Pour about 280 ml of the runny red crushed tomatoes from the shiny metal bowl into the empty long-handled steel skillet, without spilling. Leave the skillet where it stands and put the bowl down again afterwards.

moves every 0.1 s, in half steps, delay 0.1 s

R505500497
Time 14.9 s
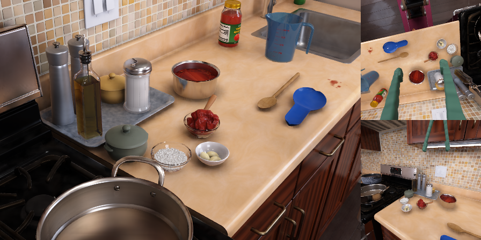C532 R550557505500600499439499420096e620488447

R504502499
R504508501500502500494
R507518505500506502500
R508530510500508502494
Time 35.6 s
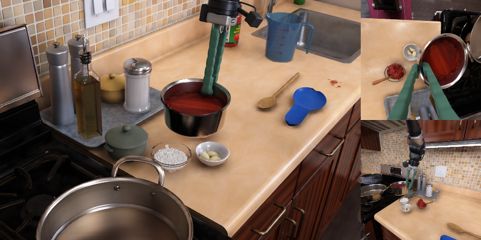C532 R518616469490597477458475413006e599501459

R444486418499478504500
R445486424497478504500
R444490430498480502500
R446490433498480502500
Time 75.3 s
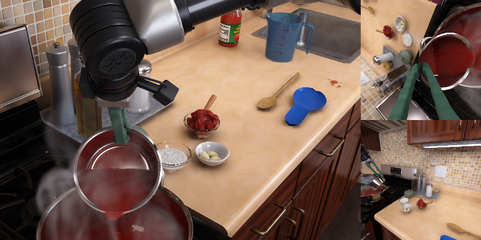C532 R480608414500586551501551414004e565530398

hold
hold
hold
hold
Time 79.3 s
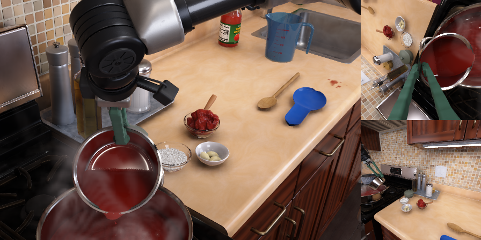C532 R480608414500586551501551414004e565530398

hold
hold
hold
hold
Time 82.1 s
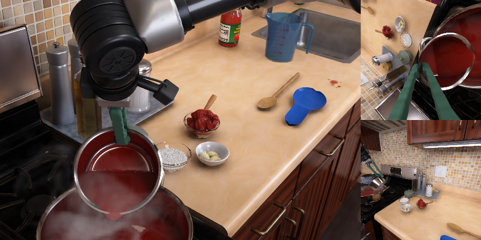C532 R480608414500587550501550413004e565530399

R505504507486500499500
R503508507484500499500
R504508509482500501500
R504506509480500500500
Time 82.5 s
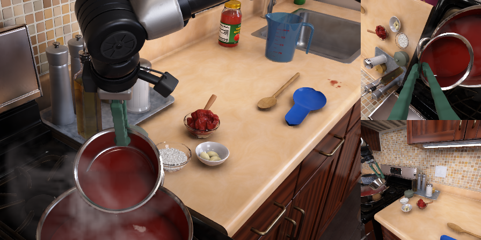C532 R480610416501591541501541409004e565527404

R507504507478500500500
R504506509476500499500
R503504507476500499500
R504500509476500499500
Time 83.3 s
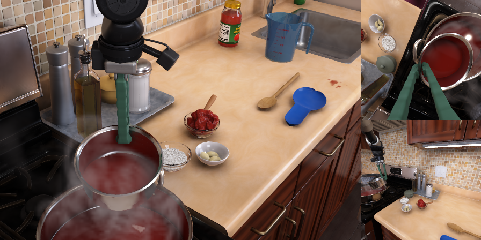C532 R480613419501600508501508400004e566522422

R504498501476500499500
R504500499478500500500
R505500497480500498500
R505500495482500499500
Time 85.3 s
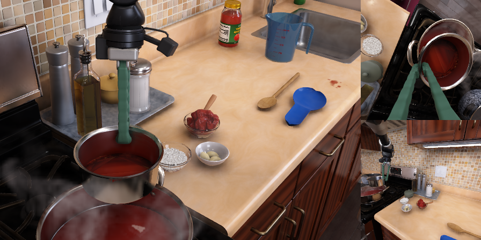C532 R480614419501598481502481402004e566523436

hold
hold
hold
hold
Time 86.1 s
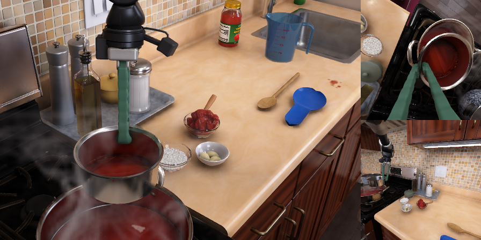C532 R480614419501598481502481402004e566523436

hold
hold
hold
hold
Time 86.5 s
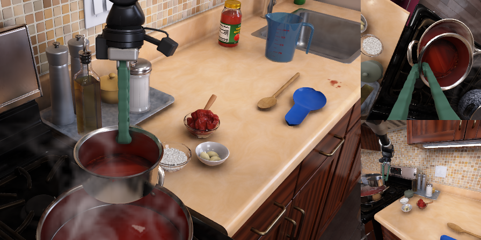C532 R480614419501598481502481402004e566523436

hold
hold
hold
hold
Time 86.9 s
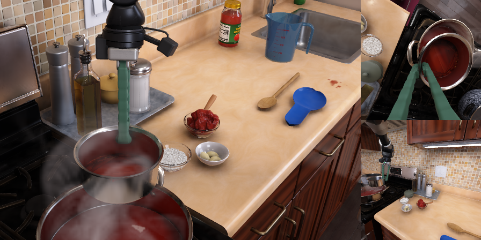C532 R480614419501598481502481402004e566523436

hold
hold
hold
hold
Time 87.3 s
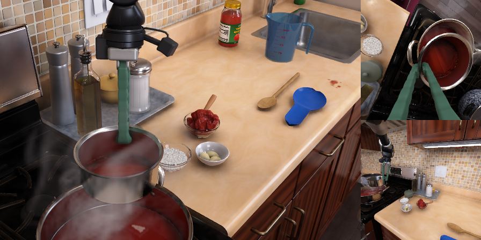C532 R480614419501598481502481402004e566523436

hold
hold
hold
hold
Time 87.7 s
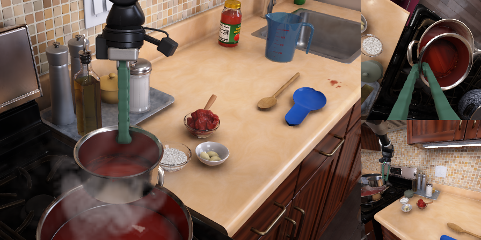C532 R480614419501598481502481402004e566523436

hold
hold
hold
hold
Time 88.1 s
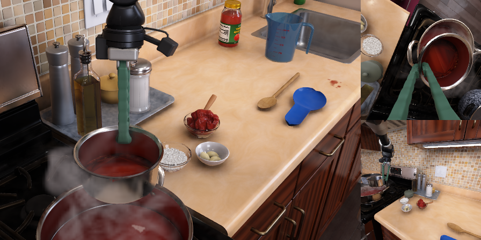C532 R480614419501598481502481402004e566523436

hold
hold
R506496499
R508496501498502502500
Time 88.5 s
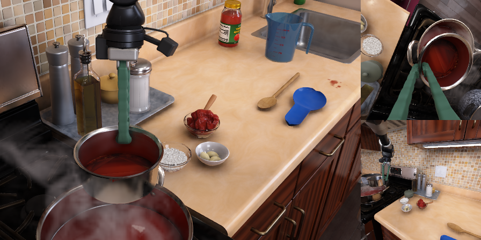C532 R480614419502598481502481402004e566523436

R511496508
R512494512498504500500
R517494516498506500500
R523496521498506500500
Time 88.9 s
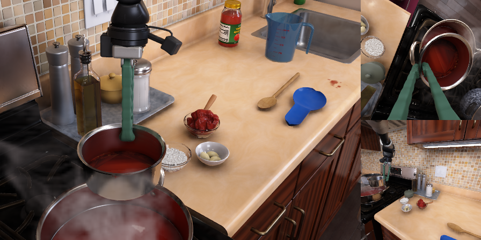C532 R482614422501598480499480402004e567521437

R527494528498508500500
R530494534498510500500
R535496539498510500500
R539496542498512500500
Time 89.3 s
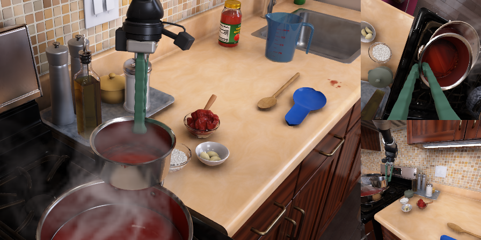C532 R487614429499598480493480402004e572516440

R542494547500514500500
R546494549500516500500
R548496556498516500500
R554496561498518500500
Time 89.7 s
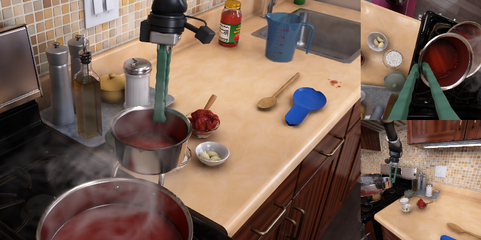C532 R496614439497598480482480404004e580510445

R558496568498520500500
R560496570498520498500
R562498573498520498500
R561502575500522500500
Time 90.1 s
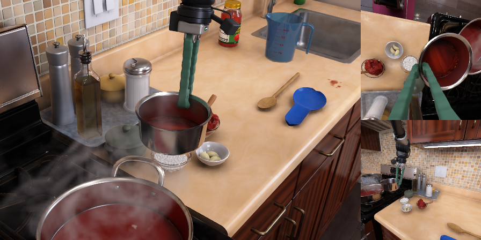C532 R509614454494598480467480408004e589504450

R563504577500524500500
R564504581498524500500
R564506583498524500500
R561504585500526500500
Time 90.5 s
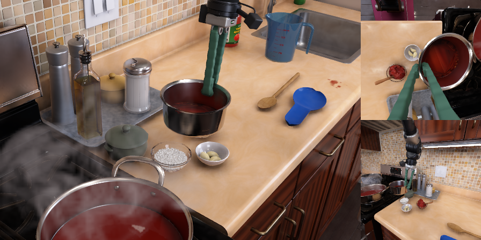C532 R522616472491598482451480415004e598500455

R562504589500526500500
R560506593500526500500
R556508592500526500500
R550510591500526500500
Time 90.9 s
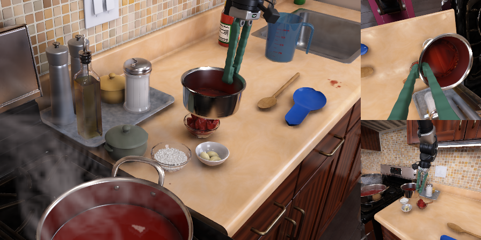C532 R535618492488598484435480426004e604498460

R544510590500526502500
R537512593500526502500
R529516593500524500500
R522518588500524500500
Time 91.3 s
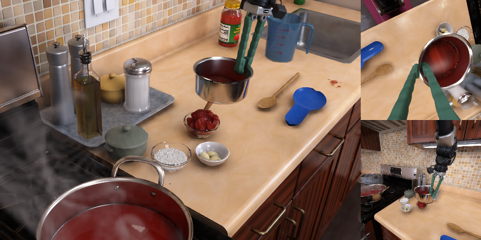C532 R544622512485598487422480440004e607501468

R515520584500524502500
R511520583502524502500
R504522576502522502500
R497522571502520502500
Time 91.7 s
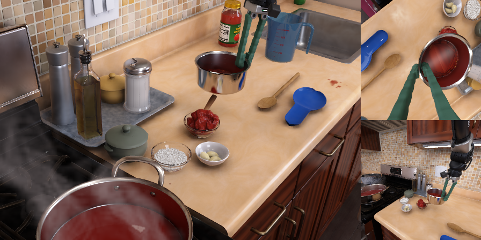C532 R547627531484598490413481455004e605508478

R492524564500520502500
R488528561500518502500
R484528554502516502500
R477528547502516502500
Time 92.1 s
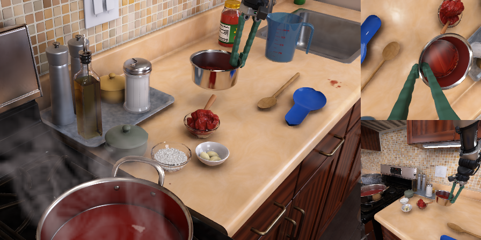C532 R544634546483598492407481469004e601517487

R477526536502516502500
R480524529502514502500
R479522523501512504500
R481522517501510504500
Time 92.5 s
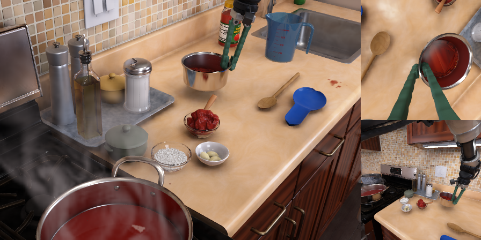C532 R539640555482598494404481479004e596527493

R483520513500508502500
R486516510500506502500
R491512504502504502500
R494508501502504502500
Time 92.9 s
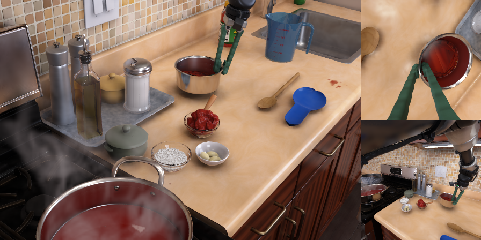C532 R535645558482598495403481485004e593534495

R496504501
R498500500500502502500
hold
R503496496501500504500
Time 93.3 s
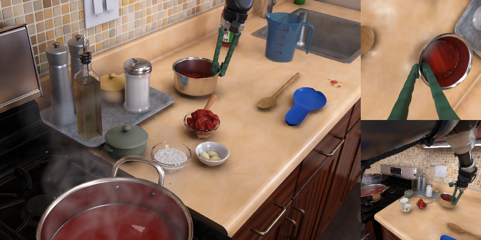C532 R533647559482598496403481487004e591536496

R503496496501500504500
hold
hold
hold
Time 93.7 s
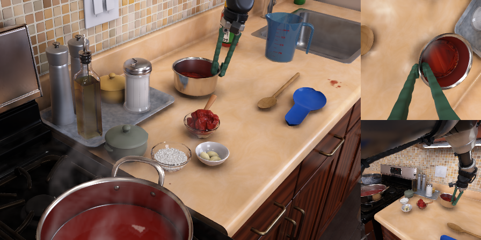C532 R533647559481598496403480486004e592536496

hold
R503494496
hold
hold
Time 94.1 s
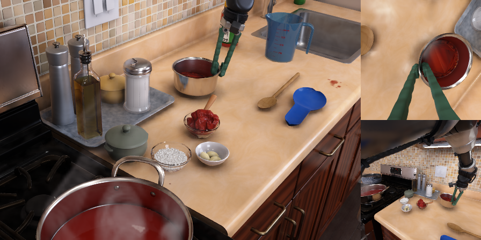C532 R533647558481598496403480486004e592536496

hold
R502498498
R502500498
R503502496
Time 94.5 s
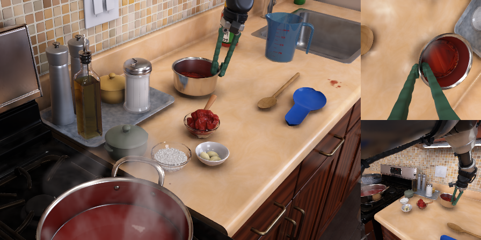C532 R533647559481598496403480486004e592536496

R503504496
R503504496
R505502497
R505502497
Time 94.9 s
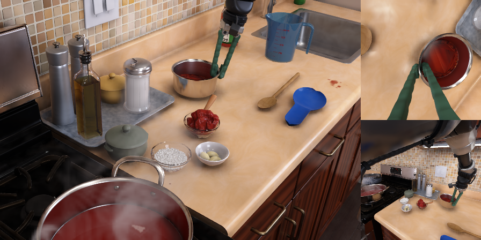C532 R533649558481598496403480486004e591537496

R504502499
R502500498
R502500498
hold
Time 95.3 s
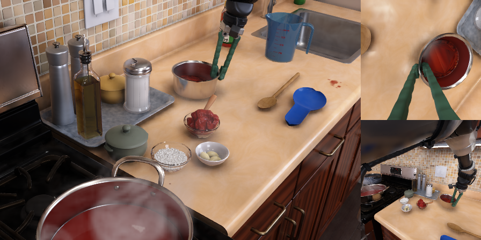C532 R533650559480598496403480486004e591537497

R505496497
hold
hold
hold
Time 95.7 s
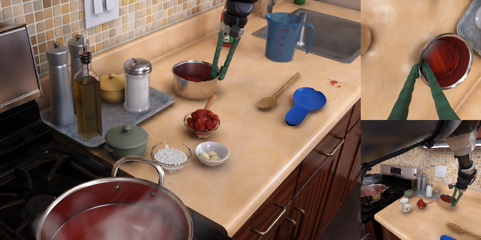C532 R533650559480598496403480487004e591537496

hold
hold
hold
R503500496500500500514
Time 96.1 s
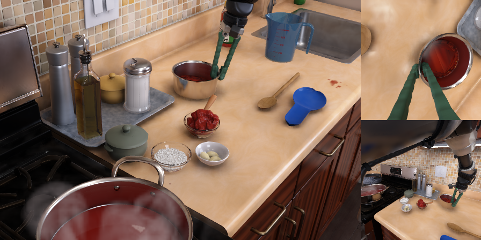C532 R533650558481598496403480487004e591537496

R503500496500500500504
R503500496502500500510
hold
R502498498500500502500
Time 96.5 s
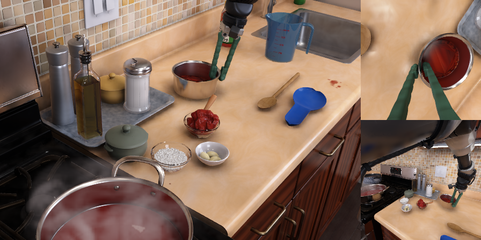C532 R533650558481598497403481486010e591537496

hold
hold
R505498497
hold
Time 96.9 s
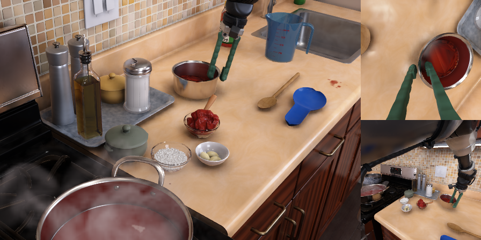C532 R533650559480598497403480486020e591537497

hold
R502498498500500500509
hold
hold
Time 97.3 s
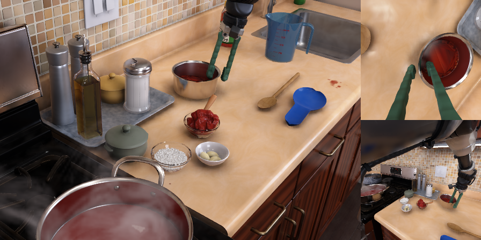C532 R533650559481598496403480486029e591537497

R505498497
hold
hold
hold
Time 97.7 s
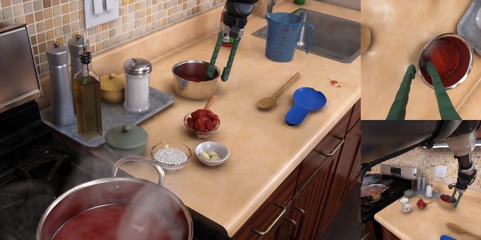C532 R533650558481598496403480486029e591537496

R505492497
R505484497
R509474498
R511466498
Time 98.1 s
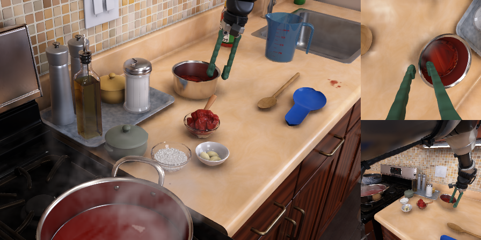C532 R533648558480598497403480486029e591536496

R515458499
R517452495
R522448492
R524448490500500500513
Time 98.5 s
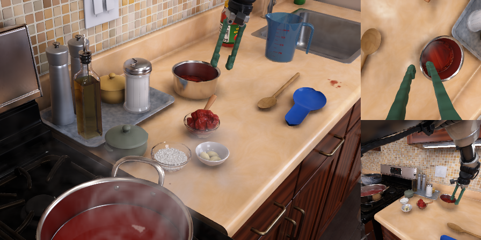C532 R537638558480598497403480486029e595529493

R525450486500496498500
R528452481501494496524
R531452475501492494500
R536452472501490494513
